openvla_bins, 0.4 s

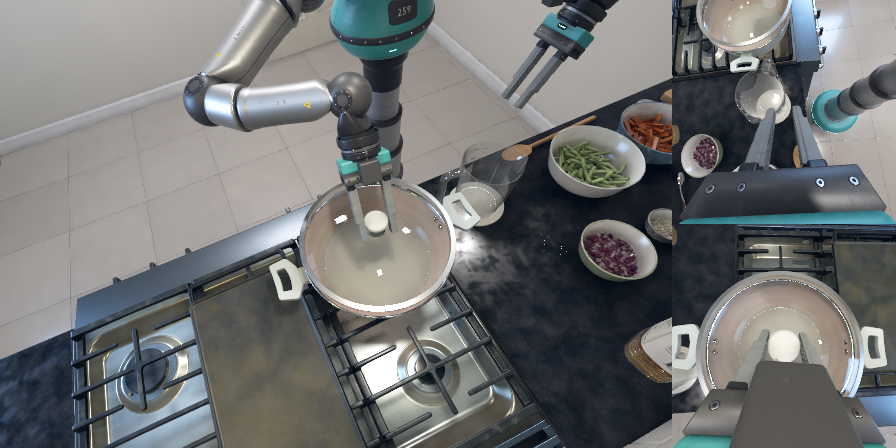R 74 10 627, 24 88 40, -95 29 -8, 43. L 347 -246 689, -42 70 58, -39 -72 58, 25. Camera 720, -9 -53 -84

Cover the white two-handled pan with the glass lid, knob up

129 132 135 128 128 128 105 128 128 128 128 128 128 80
